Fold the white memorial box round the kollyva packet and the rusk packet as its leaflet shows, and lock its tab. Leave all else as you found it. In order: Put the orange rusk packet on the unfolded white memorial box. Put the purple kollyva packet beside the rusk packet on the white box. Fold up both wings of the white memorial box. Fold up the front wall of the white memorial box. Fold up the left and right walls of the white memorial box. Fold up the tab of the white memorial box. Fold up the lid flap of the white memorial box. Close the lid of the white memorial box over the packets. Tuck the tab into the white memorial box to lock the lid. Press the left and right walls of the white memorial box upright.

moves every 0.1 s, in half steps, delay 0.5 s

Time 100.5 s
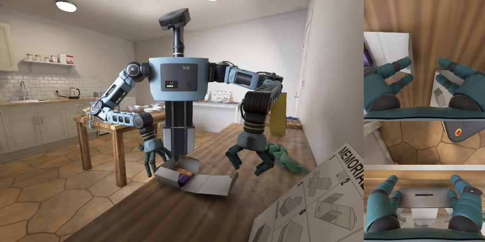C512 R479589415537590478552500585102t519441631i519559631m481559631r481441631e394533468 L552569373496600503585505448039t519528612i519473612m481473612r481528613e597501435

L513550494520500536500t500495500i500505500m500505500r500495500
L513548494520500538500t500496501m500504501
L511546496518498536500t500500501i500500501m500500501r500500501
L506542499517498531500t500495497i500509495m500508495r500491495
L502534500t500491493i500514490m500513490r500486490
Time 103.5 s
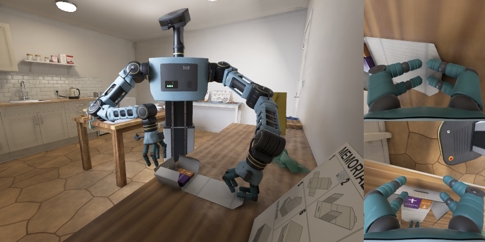C512 R475580417516598490515507599059t519464621i519539624m481535620r481461624e398530455 L548594378467592520579539453007t519511609i519489609m481489609r481512610e588514435

R594478429482410501500t500501499i500498499m500498499r500501499
R622480404488446490500t500504497i500493495m500493496r500507495 Lr500500501
R640482382496484477500t500494501i500507500m500508501r500493500 Lr500499500
R642484371510522463500
R635490365524546454500
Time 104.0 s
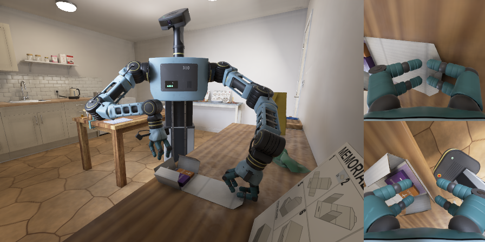C512 R481576413515598491439516578036t519474612i519526614m481525613r481474614e403526444 L548594378467592521579539452007t519511609i519489609m481489609r481512609e588514435

R621508377529552452500 Lr500501500
R606532395525546460500
R589560420515532472500
R573580444
R555586463 Lr500501501
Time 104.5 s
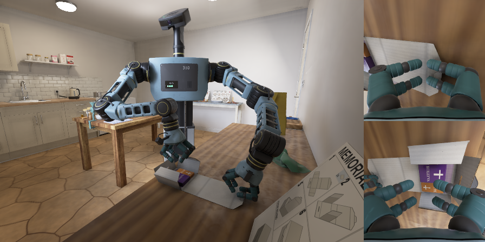C512 R505573392527596493425526560036t519473611i519525611m481525611r481475611e425526431 L549594378467592520579539453007t519511609i519489609m481489609r481511609e588514435

R539580476 L500496502
R520564487 L500480502498500489500r500502501
R507548495 L502464502492502476500
R500528502 L504450499479502456500r500502502
R497514504 L509446495468502442500r500501501
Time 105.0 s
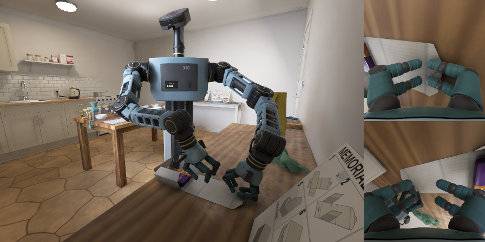C512 R526583373545589498447529579038t519473612i519527612m481527612r481473612e448524429 L549594378467592520579539452007t519511609i519489609m481489609r481511608e588514435

L507458495470500450500r500499500
Ri500503502 L505476497479500468500
Ri500504503
Ri500505504
hold
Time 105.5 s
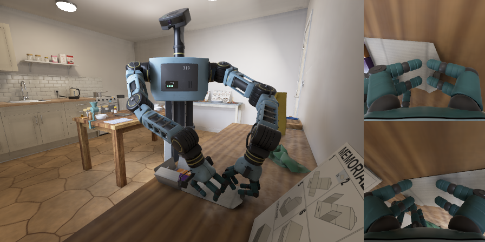C512 R529592371546589497447530580037t519473612i519526610m481527612r481473612e456522430 L550589378480597515583525450007t519511609i519489609m481489609r481513610e593509435

Ri500505505
Ri500506505
hold
Ri500507505 L498500500
L496500499502500500500
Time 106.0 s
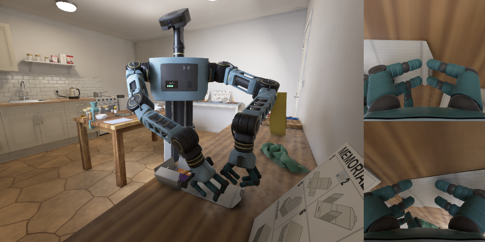C512 R529592371545589496448530580036t519473612i519525609m481527612r481473612e456522430 L551585377498600504586503448007t519511609i519489609m481488609r481512610e594506435

Ri500508506
hold
Ri500509506
hold
hold
Ri500510506 Lt500508500i500492500m500492501r500508500
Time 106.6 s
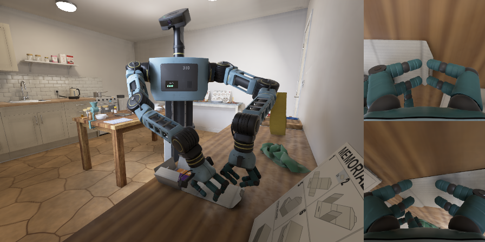C512 R529592371545589496448530580036t519473612i519525610m481527612r481473612e456522430 L551585377498600504585504448007t519511609i519489609m481488609r481512610e593506434

hold
Ri500511506 Lm500493500
hold
Ri500511506 Lt500501500
Ri500512506
L504504499497500495500
L513512494492500486500
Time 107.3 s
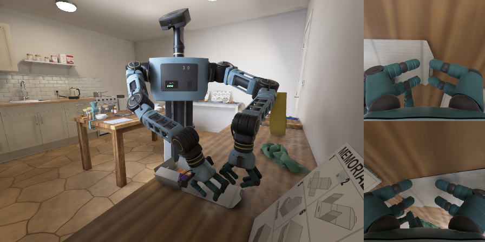C512 R529591371545589496447530580037t519473612i519526611m481527612r481473612e456522430 L551585377498600504585504448020t519518609i519482609m481482610r481518610e593507434

Ri500513506 L520526491487500480500
L522542490486500475500
L516546491489500482500
L507542497495500493500
Ri500514506 L495530503497500495500
L486520508492500486500
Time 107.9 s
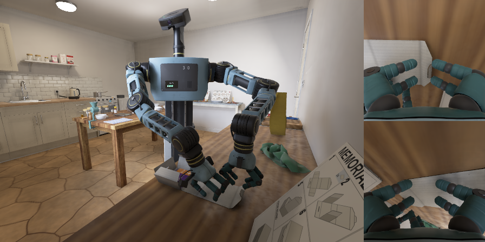C512 R529591371545589496447530580037t519473612i519526611m481527612r481473612e456522429 L552587376503600502585498448023t519520609i519481609m481480609r481520610e593507434

L482510511486500477500
L482504511482500473500
Ri500515505 L484496509481502470500
L486492508479502468500r500500499
L486486508483500471500
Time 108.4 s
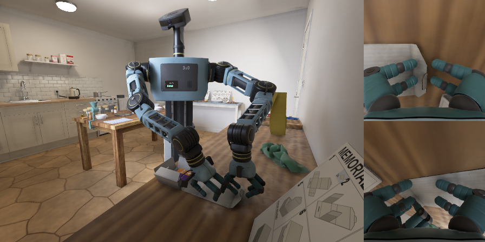C512 R529591371545589496447530580037t519473612i519526612m481527612r481473612e456522429 L554594375511599497585488449023t519520609i519481609m481480609r481520610e590509433

L480484511489500482500
L473482516502500502500
Ri500515506 L468482521518500527500
L466484522530500548500
L464486522538500563500r500499500
